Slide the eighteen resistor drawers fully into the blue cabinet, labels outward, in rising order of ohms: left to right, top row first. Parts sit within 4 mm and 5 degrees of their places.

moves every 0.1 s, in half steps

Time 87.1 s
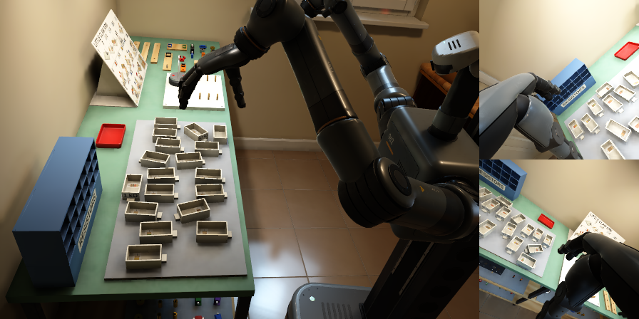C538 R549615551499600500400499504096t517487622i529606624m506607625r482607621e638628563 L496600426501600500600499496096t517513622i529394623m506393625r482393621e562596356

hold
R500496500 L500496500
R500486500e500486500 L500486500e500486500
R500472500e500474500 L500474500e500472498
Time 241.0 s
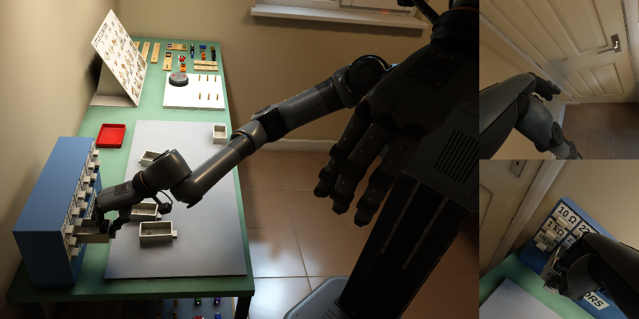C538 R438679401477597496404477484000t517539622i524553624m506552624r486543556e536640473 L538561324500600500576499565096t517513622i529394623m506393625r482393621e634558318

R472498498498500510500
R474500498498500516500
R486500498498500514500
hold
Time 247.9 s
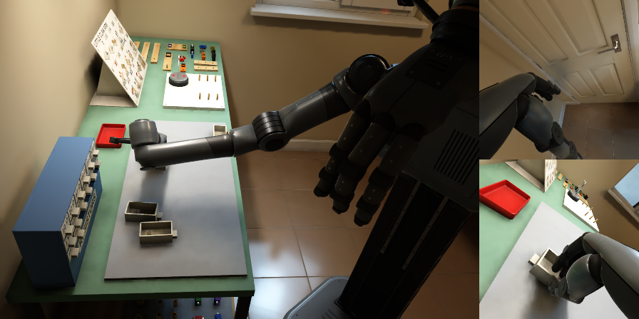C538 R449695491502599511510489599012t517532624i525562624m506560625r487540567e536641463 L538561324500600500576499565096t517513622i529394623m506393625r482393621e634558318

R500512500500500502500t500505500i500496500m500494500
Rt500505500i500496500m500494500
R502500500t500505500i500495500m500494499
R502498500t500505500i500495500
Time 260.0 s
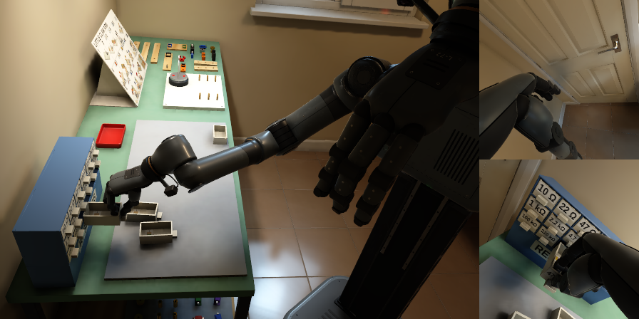C538 R442678416482598499402482488000t516541623i524555625m506554624r486543556e547650472 L538561324500600500576499565096t517513622i529394623m506393625r482393621e634558318

R486500498
R484498498
R478498498
R472500498500500502500
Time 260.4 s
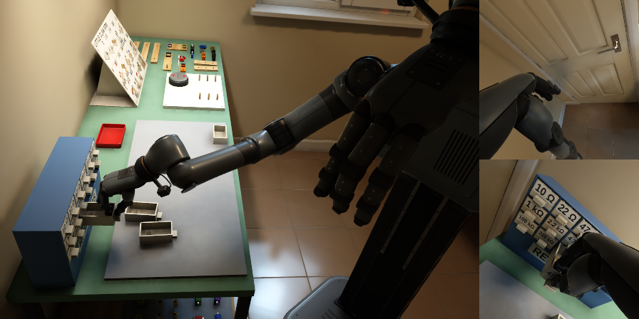C538 R438678415482598499402482488000t516541623i524555625m506554624r486543556e544648470 L538561324500600500576499565096t517513622i529394623m506393625r482393621e634558318

R472500498500500510500
R476500498498500518500
R486498498498500514500
hold
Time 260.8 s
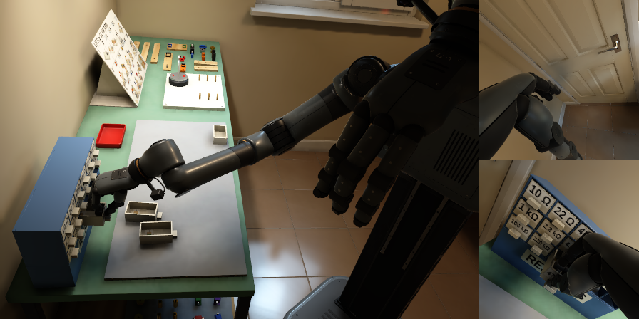C538 R433679415474597499404474488000t516541623i524555625m506554624r486543556e543648469 L538561324500600500576499565096t517513622i529394623m506393625r482393621e634558318

hold
Rt507532483i498480490m500483490
hold
hold
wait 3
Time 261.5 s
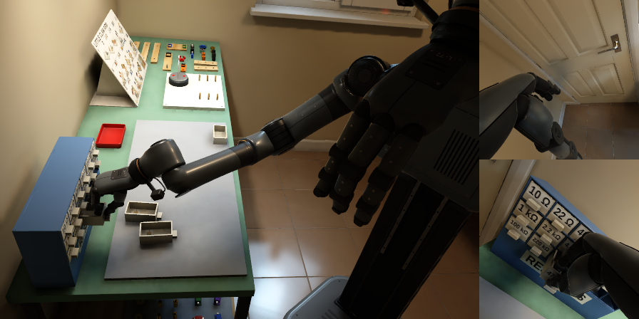C538 R433678415474597499404474488000t516541623i524555625m506554624r486543556e543648468 L538561324500600500576499565096t517513622i529394623m506393625r482393621e634558318

R500496502498500516500t503517493i499489495m500491495
R500492502497502532500t499500500i500499500m500499500
R504486502495502536500t500499500i500501500m500501500
R506478500495502538500t500498500i500501500m500501500
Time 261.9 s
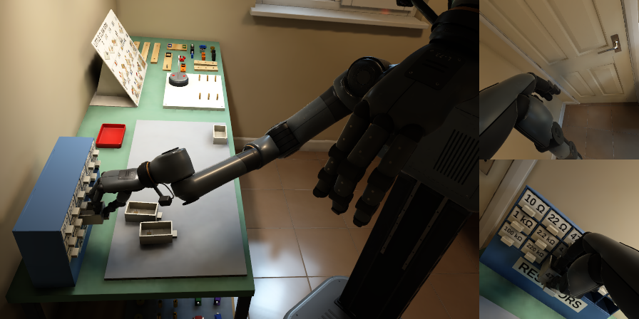C538 R433676415454589496412454490002t516538624i524557625m506556625r486543556e548652471 L538561324500600500576499565096t517513622i529394623m506393625r482393621e634558318

R512478500495502538500t501499499i500502499m500501499
R518480502495502538500t501499499i500502499m500502499
R530494503495502536500t500493500i501506500m500506500r500499504
R542512505497502534500m500506500r500499505
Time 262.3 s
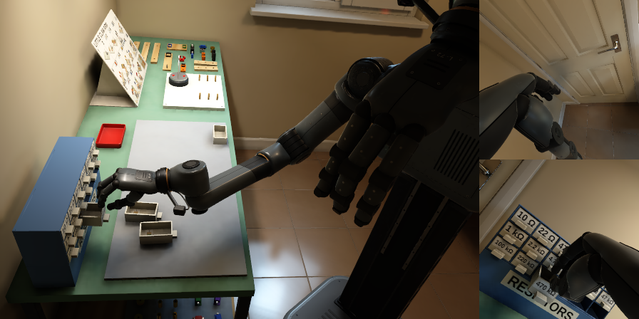C538 R436672415434575494425434492006t517537623i525559624m506559624r486542557e557658472 L538561324500600500576499565096t517513622i529394623m506393625r482393621e634558318

R546534505498500522500t500494501r500500506
R544552503i500502500r500499506
R526560504r500499505
R502554502r500499504
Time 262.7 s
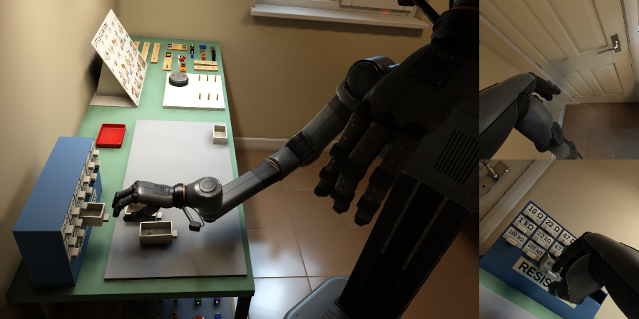C538 R445683415428569494432427492016t516531624i525563625m506563624r487541565e565661475 L538561324500600500576499565096t517513622i529394623m506393625r482393621e634558318

R472534498
R450512495
R438500495
R442498495
